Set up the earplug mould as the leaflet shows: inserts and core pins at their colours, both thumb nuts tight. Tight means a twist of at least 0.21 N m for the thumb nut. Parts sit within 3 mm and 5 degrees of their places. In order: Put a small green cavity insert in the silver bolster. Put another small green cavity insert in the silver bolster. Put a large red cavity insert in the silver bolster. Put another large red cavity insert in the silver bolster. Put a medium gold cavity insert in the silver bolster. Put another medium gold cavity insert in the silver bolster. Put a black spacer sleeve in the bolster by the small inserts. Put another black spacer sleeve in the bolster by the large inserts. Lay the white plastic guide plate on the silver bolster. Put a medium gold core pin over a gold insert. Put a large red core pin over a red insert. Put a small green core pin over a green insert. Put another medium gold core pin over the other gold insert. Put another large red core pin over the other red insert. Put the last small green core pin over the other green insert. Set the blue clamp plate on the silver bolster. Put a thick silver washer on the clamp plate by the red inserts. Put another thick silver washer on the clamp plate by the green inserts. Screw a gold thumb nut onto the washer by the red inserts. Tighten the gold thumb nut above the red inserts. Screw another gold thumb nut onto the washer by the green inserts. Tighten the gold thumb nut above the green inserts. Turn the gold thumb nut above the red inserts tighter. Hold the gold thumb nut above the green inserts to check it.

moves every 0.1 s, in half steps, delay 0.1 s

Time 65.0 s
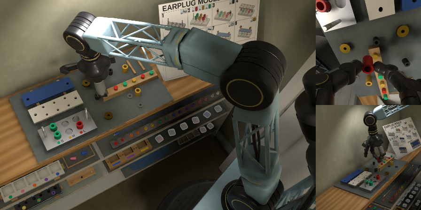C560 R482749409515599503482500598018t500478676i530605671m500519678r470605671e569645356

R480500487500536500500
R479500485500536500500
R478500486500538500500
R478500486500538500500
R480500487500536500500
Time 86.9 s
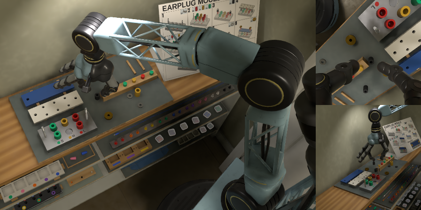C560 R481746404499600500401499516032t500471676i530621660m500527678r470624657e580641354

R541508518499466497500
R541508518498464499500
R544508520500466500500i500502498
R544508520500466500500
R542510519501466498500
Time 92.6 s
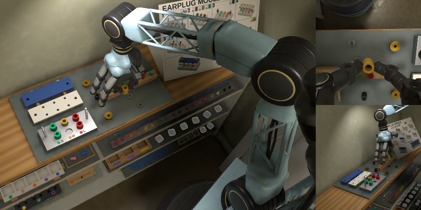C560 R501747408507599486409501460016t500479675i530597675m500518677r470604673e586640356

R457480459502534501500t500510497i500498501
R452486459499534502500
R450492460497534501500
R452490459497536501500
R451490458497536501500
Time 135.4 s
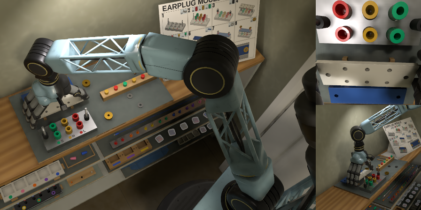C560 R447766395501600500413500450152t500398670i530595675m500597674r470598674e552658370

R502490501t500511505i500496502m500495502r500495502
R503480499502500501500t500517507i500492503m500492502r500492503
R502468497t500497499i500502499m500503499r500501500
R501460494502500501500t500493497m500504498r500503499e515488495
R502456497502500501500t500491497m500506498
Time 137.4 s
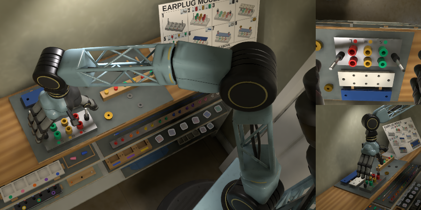C560 R458749375499600502414500449152t500401672i530597675m500597675r470596675e567645355

R502502497
hold
hold
hold
R498484508498508499500t500506503i500497501m500496502r500498501
R493470515497518498500t500510503i500494503m500492503r500495503
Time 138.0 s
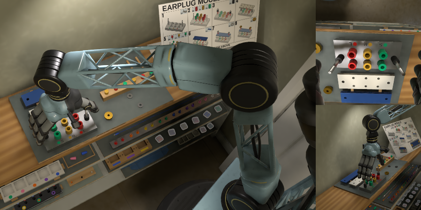C560 R459750375499600502414500450152t500401672i530597675m500597675r470596675e567645355

R490474517497526498500t500512503i500491503m500489503r500491503
R490486517498532499500i500491503m500489502r500490503
R490496517498536499500t500499501i500491502m500491501r500491502
R491498515500536500500t500494499i500491500m500491500r500491500
R490500517500536500500t500482492i500490500m500491500r500490500
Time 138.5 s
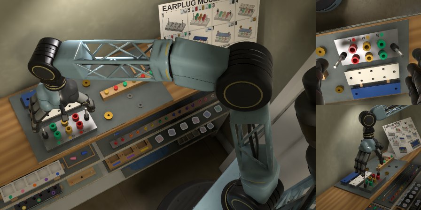C560 R456745379501600500403500476148t500411676i530585678m500582678r470585678e564647356

R492498514500536500500i500489500m500490500r500489500
R492500516500536500500i500489500m500490500r500490500
R491500515500534500500i500489500m500489500r500489500
R491500515500534500500i500489500m500488500r500489500
R491500515502536501500i500489500m500488500r500488500
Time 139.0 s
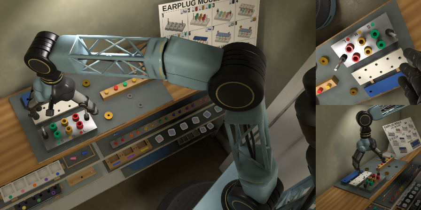C560 R453745383501600499400501509148t500395668i530568678m500566678r470568678e561648356

R492500516502536501500i500488500m500488500r500488500
R492500516500534500500i500488500m500489500r500488500
R490504517500534500500i500488500m500489500r500489500
R490508517500536500500i500488500m500488500r500489500
R490512517499536502500i500488500m500489500r500488500
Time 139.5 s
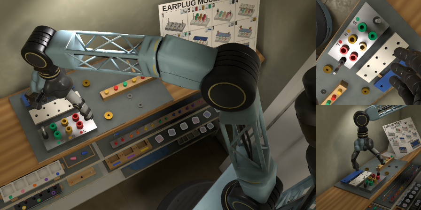C560 R450745388500600500409501541131t500394668i530551678m500549678r470551678e558650357

R490516520500536500500t500517508i500499500m500499500r500499500
R490516520502536501500t500531510i500497499m500497499r500496499
R487516520502536501500t500521507i500498500m500498500r500498500
R487514520500534500500t500515502i500495500m500496500r500495500
R486520522500534500500t500509499
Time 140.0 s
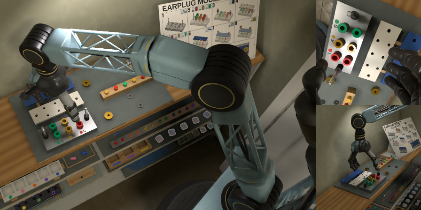C560 R447749393500600500428500570101t500417676i530543678m500542678r470543678e553652358

R486530522500534500500t500510499r500497500
R487540520502530501500t500511500
R492548514502518501500t500511500
R499544506t500512500
R501534503499502502500t500512500
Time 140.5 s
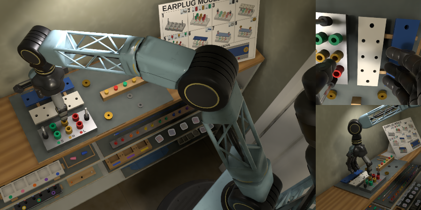C560 R444759398500600500447500585085t500431676i530540678m500540678r470540678e548656360

R500524500t500512500
R499520502502500501500t500515501
Rt500517501
hold
R498518503t500516501
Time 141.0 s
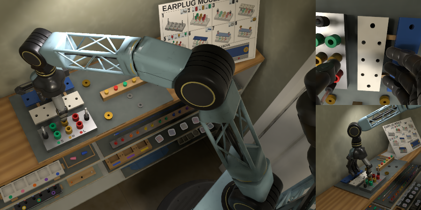C560 R444761397502600497447504585079t500437675i530540678m500540678r470540678e547657361

Rt500515501
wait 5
Rt500505501i500498500m500498500r500498500
Rt500515500i500494499m500494499r500494499
Rt500524499i500490498m500490498r500490498
Rt500529498i500489498m500489498r500489498
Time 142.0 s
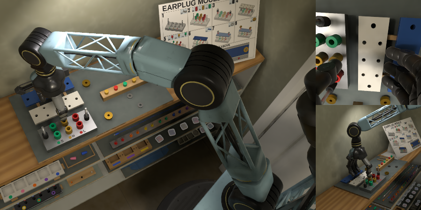C560 R445761397502600496448505585074t500439675i530537678m500537678r470536678e546658362

Rt500528498
Rt500526497
Rt500502502i500510502m500510502r500510502
Rt500494502i500512502m500512502r500512502
R500496500
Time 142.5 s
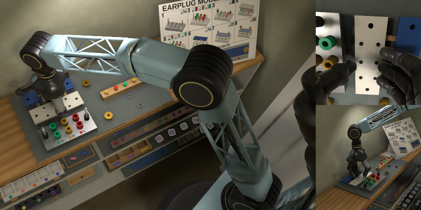C560 R444764398500600499448501585044t500465674i530532677m500532677r470532677e547657361

hold
hold
R500492500
R500484500
R500482500
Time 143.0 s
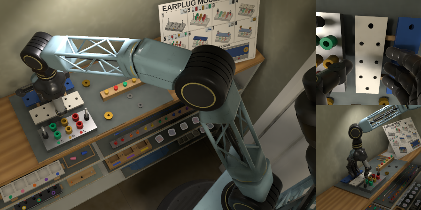C560 R444763398500600500448500585057t500459675i530540678m500539678r470539678e547656360

R500486500
R500492500
hold
hold
hold
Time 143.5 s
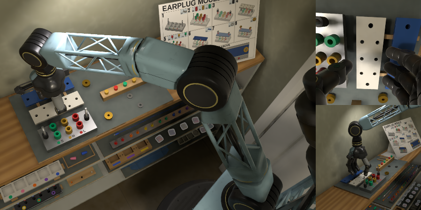C560 R444760398500600500448500585057t500459675i530540678m500539678r470539678e548656360

hold
R502506501
R502514501
R499522502
R499524502
R500522500
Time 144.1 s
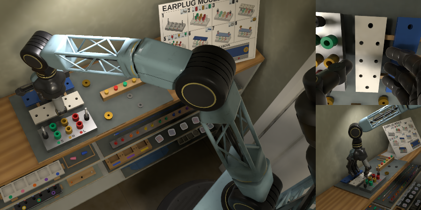C560 R444764398500600500448500585057t500459675i530540678m500539678r470539678e547657360

R500518500
R500514500
R500512500
R502508501
R502506501
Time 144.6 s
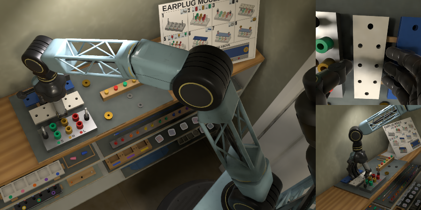C560 R444768398500600500448500585057t500459675i530540678m500539678r470539678e546658361

hold
hold
hold
R497500505t500496500i500504500m500504500r500504500
R494500510t500495500i500505500
R494502510i500505500m500505500r500504500
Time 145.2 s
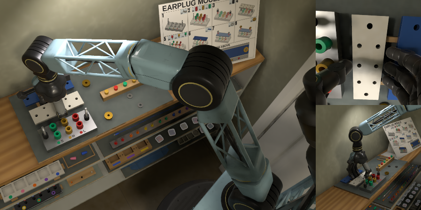C560 R443768399500600500448500585062t500456675i530542678m500541678r470541678e545658361

R497502505i500502500m500502500
R498500503i500501500r500502500
Ri500501500m500501500
hold
Rt500500501
hold
Rt500500501
Ri500499500m500499500r500499500
R502500497t500503499
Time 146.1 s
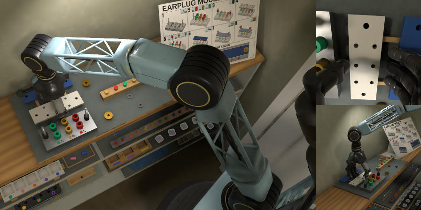C560 R443768400500600500448500585067t500453676i530544678m500543678r470543678e545659362

R504502493t500506499i500498500m500497500r500498500
Rt500506499i500497500r500497500
R502504497t500506499i500496500m500496500r500496500
R501506498t500498500i500500501m500501500r500501500
R500508500i500501500r500501500
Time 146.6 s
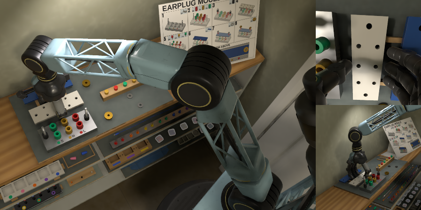C560 R444769399500600500448500585058t500459675i530540678m500540678r470540678e545658361

R500508500t500496501m500502500
R500506500
R500504500t500499500
R502506501
hold
